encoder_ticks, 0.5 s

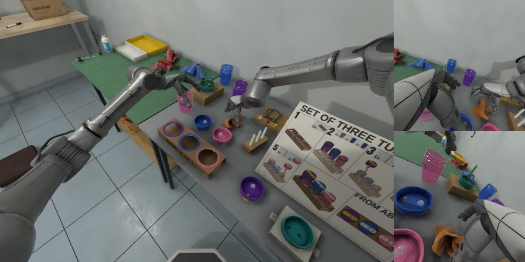R joints 89 47 -113 77 -107 26 -127, 726 -173 38, 0 0 -100, 97 25 0, 96, tips 9 -5 134, 25 106 137, 7 107 136, -10 43 71. L joints 48 30 -33 92 70 -55 44, 723 8 167, -23 -72 -65, -95 31 0, 102, tips 9 8 134, 26 -110 136, 7 -110 135, -11 -44 71. Torso joints 731. Base. Camera 136 -1 607, 66 0 -75, 0 -100 0
3066,2586,765,2928,833,2339,609,96,9,-5,134,25,106,137,7,107,136,-10,43,71,2592,2391,1672,3090,2849,1417,2549,102,9,8,134,26,-110,136,7,-110,135,-11,-44,71,731,0,0,2048

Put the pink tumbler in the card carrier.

3105,2609,753,2952,885,2345,569,96,9,-6,134,26,111,135,7,108,136,-10,43,71,2591,2392,1673,3091,2849,1417,2549,102,9,8,134,26,-109,135,7,-110,135,-11,-43,70,731,0,0,2048
